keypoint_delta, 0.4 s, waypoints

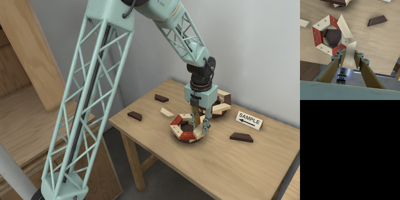R 151 768 769, 1 100 0, 74 -1 -67, 36. Base. Camera 927, -8 60 80, 99 13 0

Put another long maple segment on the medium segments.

R468502514526499510470500494 B500500500
